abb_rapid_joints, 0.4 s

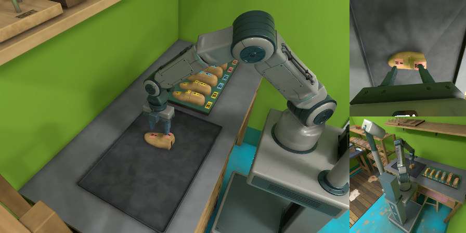R joints -43 41 -32 103 30 46 85, 544 174 87, 0 1 -100, -100 0 0, 58. Torso joints 516. Base. Camera 202 727 802, 31 -63 -71, -90 -44 0
MoveAbsJ [-43.4,40.8,-32.4,102.6,29.9,45.5,85.5], vmax, fine, tool0;
g_MoveTo 57.9;
Set_torso [515.9];
Set_base [0.0,0.0,0.0];

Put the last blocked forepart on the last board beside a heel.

MoveAbsJ [-43.3,38.5,-29.7,103.5,21.7,43.7,70.7], vmax, fine, tool0;
Set_base [0.1,0.0,0.0];
